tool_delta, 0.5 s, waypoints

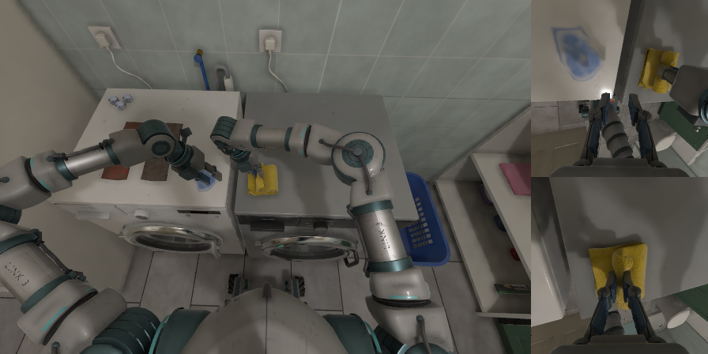R -24 662 384, 34 94 1, 94 -34 5, 8. L -161 609 336, 37 93 6, 92 -38 12, 30. Base. Head 2 61. Camera 1558, 0 87 49, 100 0 0

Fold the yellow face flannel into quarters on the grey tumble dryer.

R500485501484501500516 L499474477493500499500 B500500500
